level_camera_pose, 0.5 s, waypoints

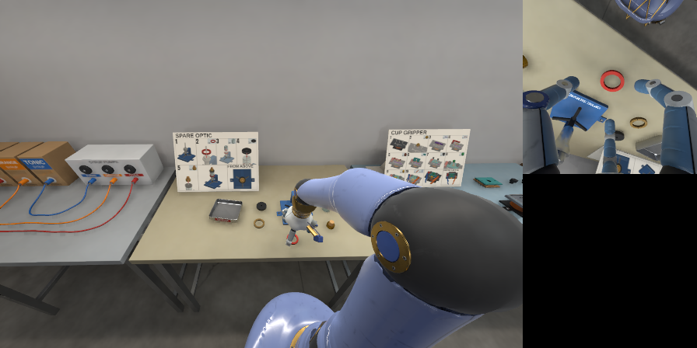R 124 583 382, -1 99 17, -100 0 -4, 88, tips 0 -57 147, 42 24 146, -43 25 147. Base. Camera 1492, 0 63 78, 100 0 0
R531646346499599517400500496088t500500500i500500500m500500500 B500500500

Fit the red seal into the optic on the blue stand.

R531650345500600504400500496059t500520493i489494491m512493490
